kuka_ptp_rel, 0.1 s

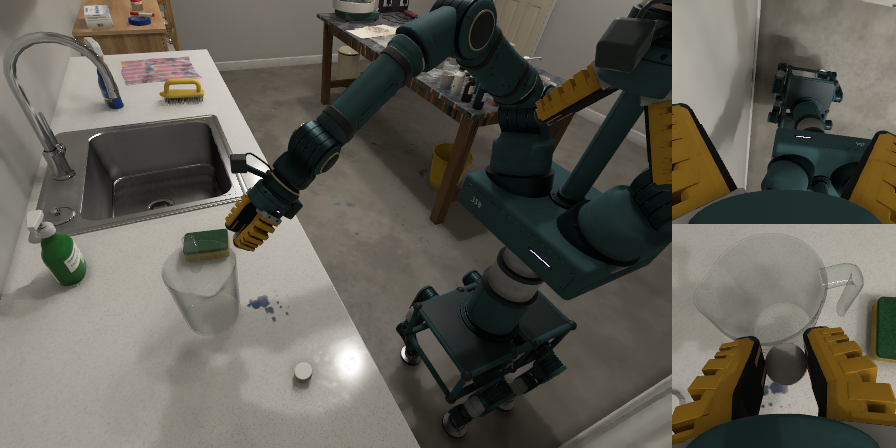R joints -18 55 -16 73 -35 12 33, 800 -82 175, 72 7 -69, 9 -100 0, 27. L joints -11 10 3 83 -20 91 14, 487 212 450, 0 0 -100, 0 -100 0, 87. Torso joints 180. Camera 854 378 609, -34 -66 -67, -91 41 6

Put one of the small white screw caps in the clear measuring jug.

R: PTP_REL {A1 1.94, A2 1.95, A3 3.49, A4 -4.98, A5 0.45, A6 3.47, A7 -3.38}
R: GRIP(21.3)
